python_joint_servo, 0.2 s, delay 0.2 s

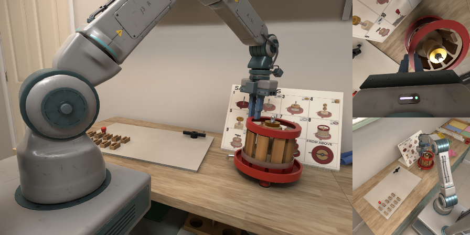R joints 29 37 -3 82 2 60 2, 558 -305 187, 0 0 -100, -57 -82 0, 14. Torso joints 581. Base. Camera -193 -337 344, 89 38 -24, 41 -91 4
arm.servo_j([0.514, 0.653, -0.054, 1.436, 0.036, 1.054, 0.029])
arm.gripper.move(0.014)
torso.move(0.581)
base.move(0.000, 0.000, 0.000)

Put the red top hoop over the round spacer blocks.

arm.servo_j([0.514, 0.658, -0.054, 1.440, 0.037, 1.046, 0.030])
arm.gripper.move(0.000)
